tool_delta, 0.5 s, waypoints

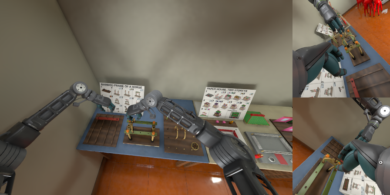R -74 561 300, -3 100 2, -100 -3 3, 24, tips 15 27 125, 24 66 125, 6 66 126, -10 41 65. L -267 573 368, -1 100 0, -100 -1 0, 36, tips 15 -21 125, 24 -72 125, 6 -72 125, -10 -40 66. Base. Camera 855, 0 76 65, 100 0 0

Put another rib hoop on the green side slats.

R491315560502502503501t500500500i500500500m500500500r500500500 L500500500500500500499t500500500i500500500m500500500r500500499
